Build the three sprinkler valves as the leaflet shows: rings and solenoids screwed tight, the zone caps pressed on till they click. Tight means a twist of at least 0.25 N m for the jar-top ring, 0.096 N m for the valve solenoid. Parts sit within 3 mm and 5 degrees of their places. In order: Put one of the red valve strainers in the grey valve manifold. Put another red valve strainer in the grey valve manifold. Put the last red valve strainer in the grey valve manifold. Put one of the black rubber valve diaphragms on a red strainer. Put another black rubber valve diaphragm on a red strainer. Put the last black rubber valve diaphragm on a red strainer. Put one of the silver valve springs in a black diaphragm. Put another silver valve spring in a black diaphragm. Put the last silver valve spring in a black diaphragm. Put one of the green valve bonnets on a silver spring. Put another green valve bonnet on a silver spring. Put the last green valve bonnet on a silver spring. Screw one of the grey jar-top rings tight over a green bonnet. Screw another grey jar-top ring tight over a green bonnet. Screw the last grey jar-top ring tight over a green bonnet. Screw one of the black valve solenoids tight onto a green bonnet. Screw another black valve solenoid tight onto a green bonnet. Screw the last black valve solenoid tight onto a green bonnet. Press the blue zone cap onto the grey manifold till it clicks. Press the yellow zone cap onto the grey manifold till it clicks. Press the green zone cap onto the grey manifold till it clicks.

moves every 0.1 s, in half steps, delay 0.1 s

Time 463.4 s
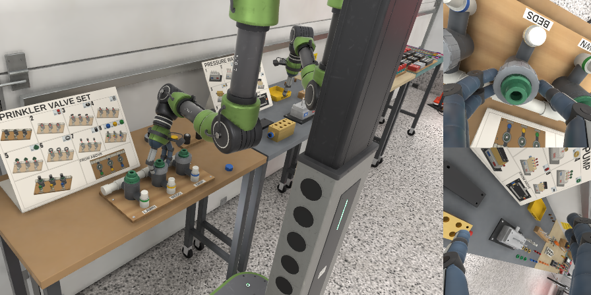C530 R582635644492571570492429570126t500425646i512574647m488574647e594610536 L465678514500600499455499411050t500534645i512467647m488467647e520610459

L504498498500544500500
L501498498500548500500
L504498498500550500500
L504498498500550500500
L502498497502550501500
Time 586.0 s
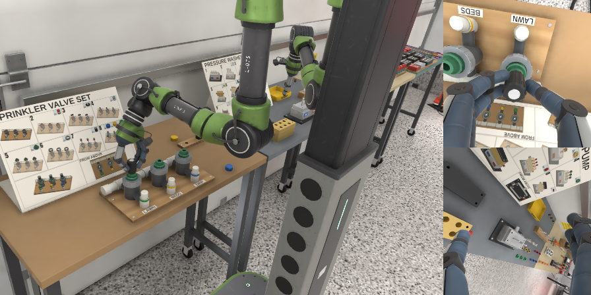C530 R582634644492571570492429570126t500425646i512574647m488574647e594610536 L446666494501600502433502426020t500518644i512481646m488480647e528609456

L502498497500550500500
L502500497500550500500
L501500498500550500500
L501500498500550500500
L501500498502548501500
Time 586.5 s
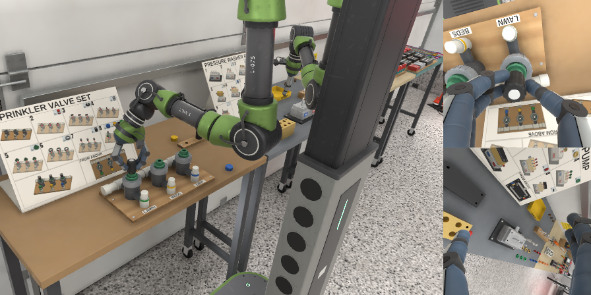C530 R582634644492571570492429571126t500425646i512574647m488574647e594610536 L446666494502600501411502454020t500518645i512481646m488480646e532608453

L501500498502548501500
L501500498502550501500
L501500498500550500500
L501500498500550500500
L501500498500550500500
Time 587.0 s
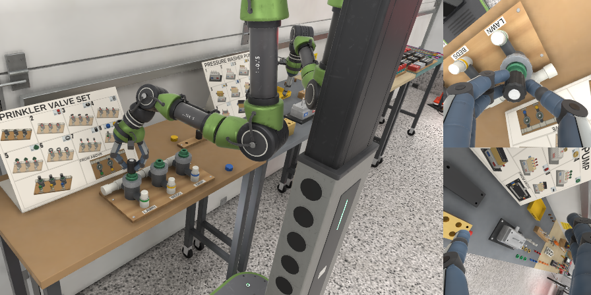C530 R582634644492571570492429570126t500425646i512574647m488574647e594610536 L446666494502600501401502487020t500518645i512482646m488480646e536608451

L501500498502548501500
L503498499502542501500
L503498499502532501500
L503498499500520500500
hold
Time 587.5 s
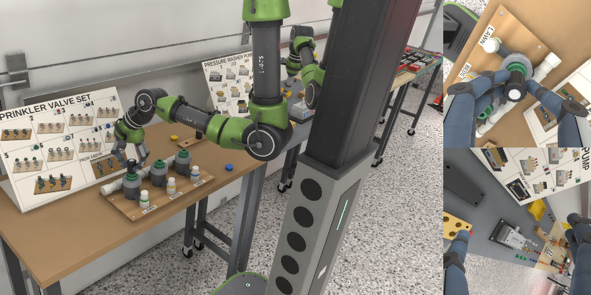C530 R582634644492571570492429570126t500425646i512574647m488574647e594610536 L446666494502600500402502518020t500519645i512482646m488480646e539607452

L501498498500504500500
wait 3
L502500497
L504502498
L504504498
hold
